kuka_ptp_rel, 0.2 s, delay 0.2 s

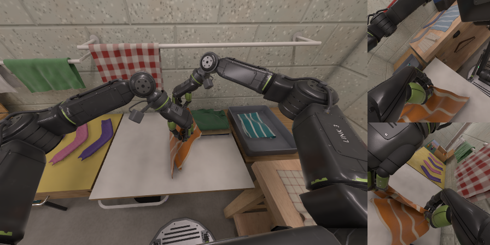R joints 95 30 -88 75 116 -66 -40, 549 -67 228, 0 0 -100, 15 99 0, 0, tips 17 44 122, 21 57 125, 4 54 124, -13 52 121, -28 54 110. L joints 85 23 -75 100 107 -72 -32, 385 -40 226, 1 1 -100, 30 95 1, 0, tips 17 -45 122, 21 -59 125, 4 -54 125, -13 -51 121, -27 -54 109. Torso joints 436. Base. Head -8 45. Camera 105 -12 587, 70 -10 -71, -14 -99 0

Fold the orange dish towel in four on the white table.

R: PTP_REL {A1 1.64, A2 -0.82, A3 1.05, A4 -1.50, A5 0.49, A6 -2.53, A7 0.51}
L: PTP_REL {A1 1.83, A2 -0.77, A3 1.46, A4 -1.22, A5 1.53, A6 -1.81, A7 0.68}
